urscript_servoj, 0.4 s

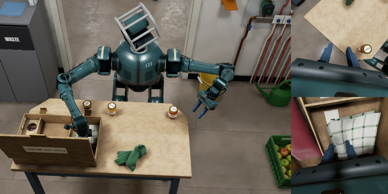R joints 105 38 -105 69 107 -98 116, 535 -276 40, -17 -1 -98, -98 -6 17, 34. L joints 108 76 -78 100 117 -90 -29, 437 327 190, 27 -46 -85, -87 -50 0, 40. Torso joints 254. Base. Camera 1552 27 1586, -66 1 -75, -2 100 3
servoj([1.8245, 0.6590, -1.8366, 1.2003, 1.8731, -1.7019, 2.0240]) # right
rq_move(176) # right
servoj([1.8916, 1.3263, -1.3692, 1.7428, 2.0471, -1.5743, -0.5023]) # left
rq_move(162) # left
set_torso([0.254])
set_base([0.000, 0.000, 0.0000])

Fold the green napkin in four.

servoj([1.8247, 0.6393, -1.8316, 1.1583, 1.8727, -1.7152, 2.0033]) # right
rq_move(162) # right
